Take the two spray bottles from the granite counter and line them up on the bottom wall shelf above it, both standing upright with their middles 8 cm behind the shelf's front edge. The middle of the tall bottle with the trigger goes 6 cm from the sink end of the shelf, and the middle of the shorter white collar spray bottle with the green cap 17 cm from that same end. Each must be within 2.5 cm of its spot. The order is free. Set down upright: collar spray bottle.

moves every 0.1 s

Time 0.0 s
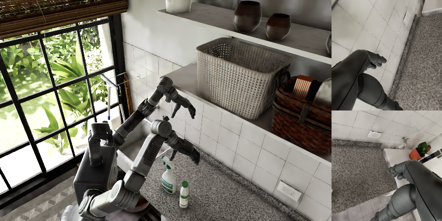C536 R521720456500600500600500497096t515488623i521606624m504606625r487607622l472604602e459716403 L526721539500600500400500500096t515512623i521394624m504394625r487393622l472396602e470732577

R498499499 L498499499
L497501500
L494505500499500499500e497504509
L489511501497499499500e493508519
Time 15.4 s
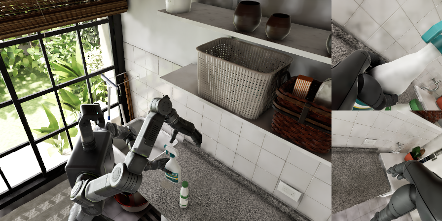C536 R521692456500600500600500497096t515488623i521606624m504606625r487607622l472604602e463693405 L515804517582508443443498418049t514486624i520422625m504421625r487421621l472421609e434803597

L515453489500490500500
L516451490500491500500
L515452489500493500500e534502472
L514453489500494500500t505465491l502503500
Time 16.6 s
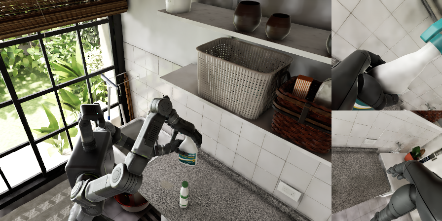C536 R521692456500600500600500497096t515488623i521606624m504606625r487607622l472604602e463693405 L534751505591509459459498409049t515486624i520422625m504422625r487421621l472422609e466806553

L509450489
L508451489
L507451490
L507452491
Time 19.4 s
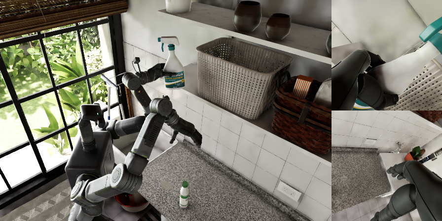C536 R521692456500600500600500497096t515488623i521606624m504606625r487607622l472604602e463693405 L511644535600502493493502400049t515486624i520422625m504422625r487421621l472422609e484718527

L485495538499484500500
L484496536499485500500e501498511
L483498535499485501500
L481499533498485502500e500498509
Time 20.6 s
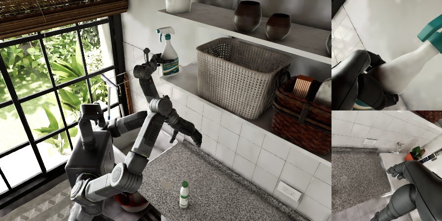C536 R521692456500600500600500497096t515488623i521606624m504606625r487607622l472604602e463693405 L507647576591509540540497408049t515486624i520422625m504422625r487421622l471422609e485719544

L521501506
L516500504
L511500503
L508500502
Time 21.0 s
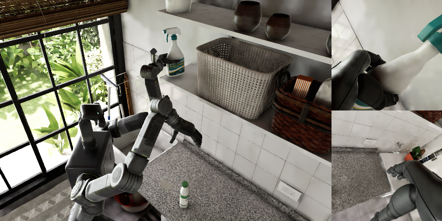C536 R521692456500600500600500497096t515488623i521606624m504606625r487607622l472604602e463693405 L515648578591508540540497408049t515486624i520422625m504422625r487421622l472422609e486722544

hold
L500498499
hold
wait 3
L496497499
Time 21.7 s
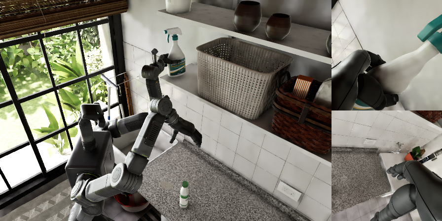C536 R521692456500600500600500497096t515488623i521606624m504606625r487607622l472604602e463693405 L516649578591508540540497408049t515486624i520422625m504422625r487421622l472422609e487722544

hold
L496497499
hold
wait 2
L498498499500500501500
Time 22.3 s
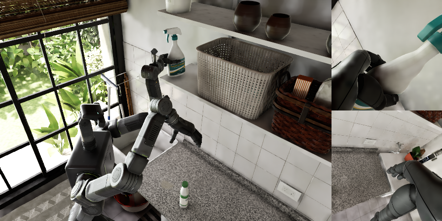C536 R521692456500600500600500497096t515488623i521606624m504606625r487607622l472604602e463693405 L515649579591508540540497408049t515486624i520422625m504422625r487421622l472422609e487722544

L499500500500500502500
L499501501499500502500
L500502502499499503500
L501502502499499503500
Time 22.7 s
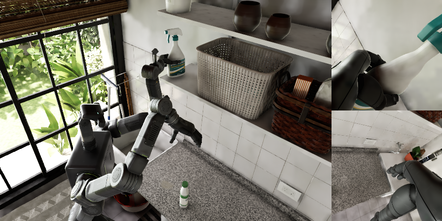C536 R521692456500600500600500497096t515488623i521606624m504606625r487607622l472604602e463693405 L516650579591511540540498409049t515486624i520422625m504422625r487421622l472422609e487722545

L501502502499500503500
L500502502499500502500
L499501501499500502500
hold
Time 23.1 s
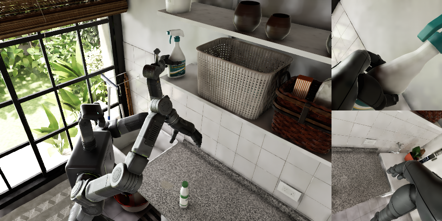C536 R521692456500600500600500497096t515488623i521606624m504606625r487607622l472604602e463693405 L517652580590515540541498409049t515486624i520422625m504422625r487421622l472422609e487723545

L497498499
L497498499
hold
L498499500i500518497r500505499l502503500
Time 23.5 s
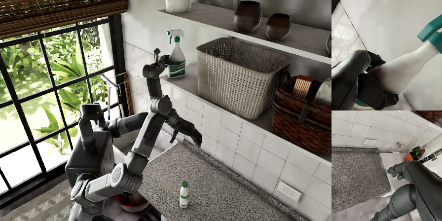C536 R521692456500600500600500497096t515488623i521606624m504606625r487607622l472604602e463693405 L517652580590516540541498409049t515486624i520422625m504422625r487421622l472422609e487723545

L498500499
L498500499
L498500499
hold
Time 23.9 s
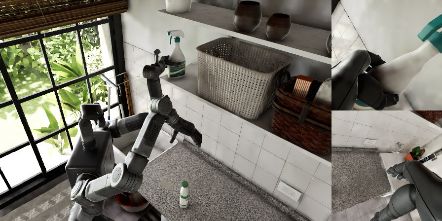C536 R521692456500600500600500497096t515488623i521606624m504606625r487607622l472604602e463693405 L517653581590516540541498409049t515486624i520422625m503422625r487422621l473423609e487724545

L498499499
L498500499
L498498499
L498497499
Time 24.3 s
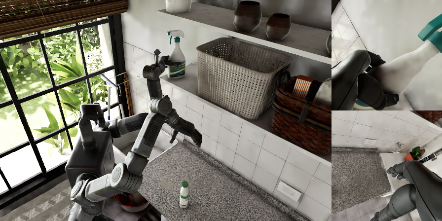C536 R521692456500600500600500497096t515488623i521606624m504606625r487607622l472604602e463693405 L517653581590516540541498409049t516486624i520422625m504422625r487422621l473423609e487724545

Lt502465491l500502500
hold
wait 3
L498500499t501473495i501514498m500507499r501503500
Lt500491499i500505500m500502500r500501500l500501500
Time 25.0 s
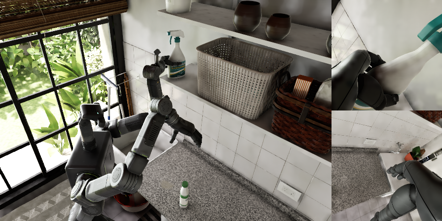C536 R521692456500600500600500497096t515488623i521606624m504606625r487607622l472604602e463693405 L517653581590515540541498409049t515486624i520422625m504422625r487421622l472423609e487724545

Lt500501500i500499500m500499500r500499500l500499500
Lt500501500i499498500l500498500
Lt500501500i500498500m500498500r500498500l500498500
Lt500501500i500498500m500497500r500497500l500497500
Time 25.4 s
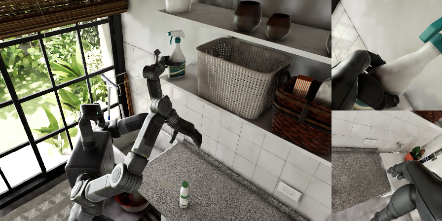C536 R521692456500600500600500497096t515488623i521606624m504606625r487607622l472604602e463693405 L517653580590516540541498409055t515490625i520420625m504420625r487420622l473421609e487724545

Lt500504500i500495500m500495500r500495500l500495500
Lt500508499i500491500m500491500r500491500l500490500
Lt500506500i500494500m500494500r500494500
Lt500502500i501497500
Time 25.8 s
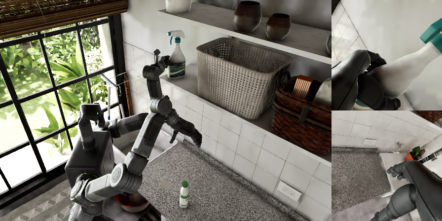C536 R521692456500600500600500497096t515488623i521606624m504606625r487607622l472604602e463693405 L516653580590516540541498409069t515497624i520413625m503412625r487412622l473410609e487724545

Lt500501500i501497500m500497500r500497500l500497499
Lt500506500i501492500m500492500r500492500l500493497
Lt500512500i500486500m500487500r500487500l499489495
Lt500515499i500485499m501485500r500485500l500491496
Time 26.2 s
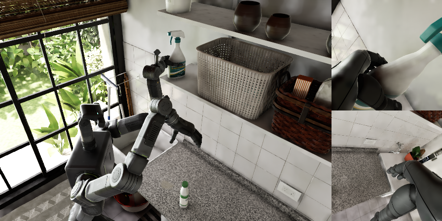C536 R521692456500600500600500497096t515488623i521606624m504606625r487607622l472604602e463693405 L517653580590516540541498409089t515505625i521400626m503402626r487401622l473403606e487724545

hold
Ll499494497
Lm500498500
hold
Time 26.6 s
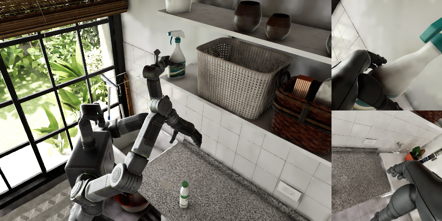C536 R521692456500600500600500497096t515488623i521606624m504606625r487607622l472604602e463693405 L517653580590516540541498409096t515512623i521396625m504394626r487394622l472396603e487724545

Ll500499499
hold
hold
hold
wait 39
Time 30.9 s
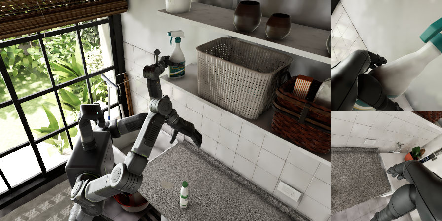C536 R521692456500600500600500497096t515488623i521606624m504606625r487607622l472604602e463693405 L517653580590516540541498409096t515512623i521396625m504394626r487394622l473399604e487724545

L495498499
L492498498
L487498495
L484499493
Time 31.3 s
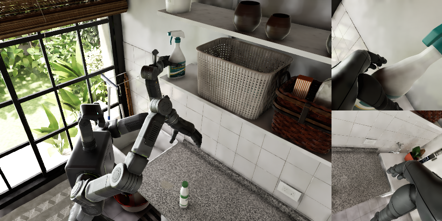C536 R521692456500600500600500497096t515488623i521606624m504606625r487607622l472604602e463693405 L513653579590516540541498409096t515512623i521396625m504393626r487394622l473399604e487723545

L479499491
L476498490
L473497489
L473497487
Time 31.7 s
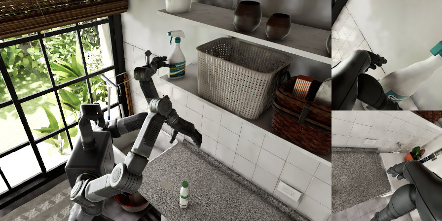C536 R521692456500600500600500497096t515488623i521606624m504606625r487607622l472604602e463693405 L504653575590515540541498409096t515512623i521396625m504394626r487394622l473399604e486722543

L474497488e497492490
L477498490e498494486
L480499492
L485499494e498496488
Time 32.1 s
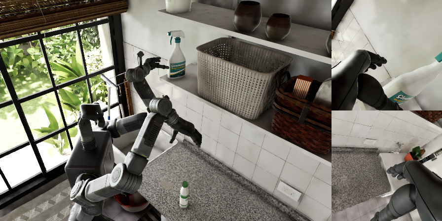C536 R521692456500600500600500497096t515488623i521606624m504606625r487607622l472604602e463693405 L496652571590516540541498409096t515512623i521396625m504393626r487394622l473399604e486719539

L491499497
L496499499
hold
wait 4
L499499501
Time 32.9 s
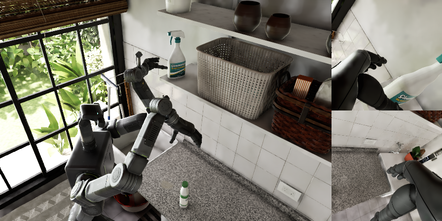C536 R521692456500600500600500497096t515488623i521606624m504606625r487607622l472604602e463693405 L495652571590516540541498409096t515512623i521396625m504393626r487394622l473399604e485719537

hold
hold
hold
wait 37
L498501499501499500500
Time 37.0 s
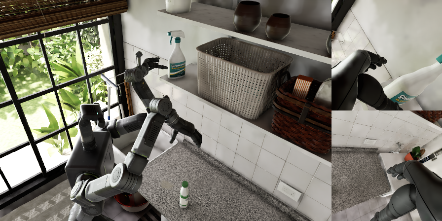C536 R521692456500600500600500497096t515488623i521606624m504606625r487607622l472604602e463693405 L495652571590516540541498409096t515512623i521396625m504393626r487394622l473399604e485719537

L497502497503498499500
L497504494504496499500
L497505491505494498500
L499508487507492498500
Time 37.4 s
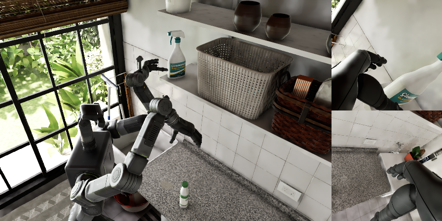C536 R521692456500600500600500497096t515488623i521606624m504606625r487607622l472604602e463693405 L494654568588512546546503412096t515512623i521396625m504393626r487394622l473399604e487722537

L499511484509491497500
L499519478511491496500e509535495
L498526472512492495500
L499534467511495495500
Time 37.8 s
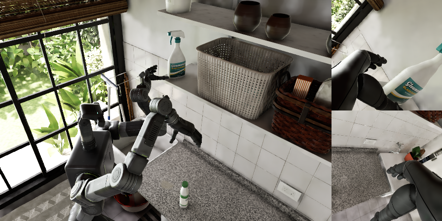C536 R521692456500600500600500497096t515488623i521606624m504606625r487607622l472604602e463693405 L494662559582499557557513419096t515512623i521396625m504393626r487394622l473399604e490735536

L501538467508498494500
L502542470505501494500e501545497
L503543474503503495500
L505544479501507496500
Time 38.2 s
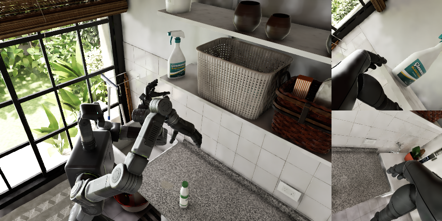C536 R521692456500600500600500497096t515488623i521606624m504606625r487607622l472604602e463693404 L496678547583488555556515419096t515512623i521396625m504393626r487394622l473399604e491754535

L508544482499512497500e495540501
L510546483498515498500
L512547483497515498500e491543501
L513547483496515499500
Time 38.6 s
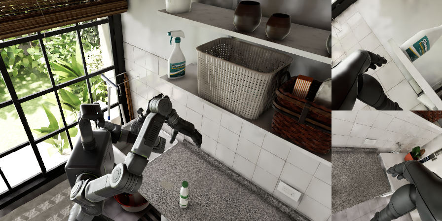C536 R521692456500600500600500497096t515488623i521606624m504606625r487607622l472604602e463693405 L501697539591486538540510409096t515512623i521396625m504393626r487394622l473399604e488771534

L513546484496516500500
L512545485496516500500e481544502
L513546485496515501500e475547502
L514546486497514502500e470549501
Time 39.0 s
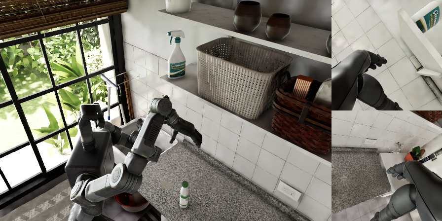C536 R521692456500600500600500497096t515488623i521606624m504606625r487607622l472604602e463693405 L507716532597488519520506402096t515512623i521396625m504393626r487394622l473399604e480789535

L514546487497514502500e465549501
L512548488497514502500
L511548489498513502500
L512548489499512503500
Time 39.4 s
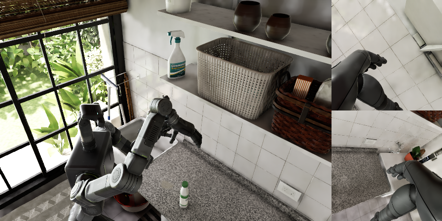C536 R521692456500600500600500497096t515488623i521606624m504606625r487607622l472604602e463693405 L513735526600491501501503400096t515512623i521396625m504393626r487394622l473399604e466808538

L513547489500512503500
L512547490500512503500e466525530
L510547491500512502500
L508547490501512501500
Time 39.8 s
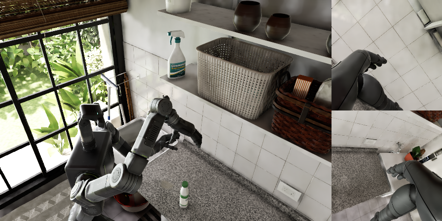C536 R521692456500600500600500497096t515488623i521606624m504606625r487607622l472604602e463693405 L518755521599494484484503401096t515512623i521396625m504393626r487394622l473399604e452818549

L508547489501513500500
L509547489501513499500
L510548490501514499500e471502539
L510548491500516498500
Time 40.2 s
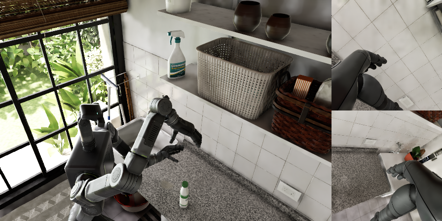C536 R521692456500600500600500497096t515488623i521606624m504606625r487607622l472604602e463693405 L522774516594493466467504406096t515512623i521396625m504393626r487394622l473399604e438822563

L509547493499517497500
L508544494499517496500
L507540495499517495500
L506537497498517495500
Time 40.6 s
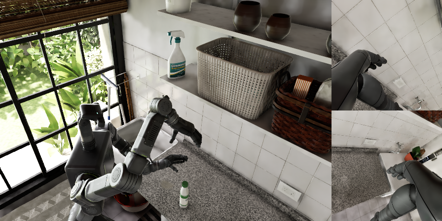C536 R521692456500600500600500497096t515488623i521606624m504606625r487607622l472604602e463693405 L525791512583487446446506416096t515512623i521396625m504393626r487394622l473399604e429819577

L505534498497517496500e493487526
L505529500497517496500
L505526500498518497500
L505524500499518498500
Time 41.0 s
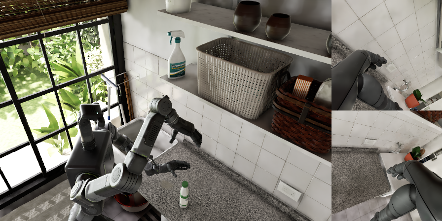C536 R521692456500600500600500497096t515488623i521606624m504606625r487607622l472604602e463693405 L527803511567481428427506431096t515512623i521396625m504393626r487394622l473399604e427815586

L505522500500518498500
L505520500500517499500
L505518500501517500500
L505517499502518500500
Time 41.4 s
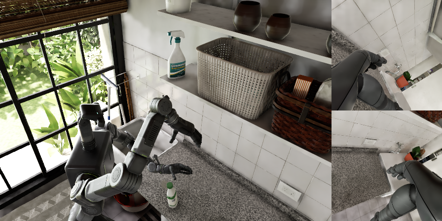C536 R521692456500600500600500497096t515488623i521606624m504606625r487607622l472604602e463693405 L528811511547481414413508451096t515512623i521396625m504393626r487394622l473399604e430810591

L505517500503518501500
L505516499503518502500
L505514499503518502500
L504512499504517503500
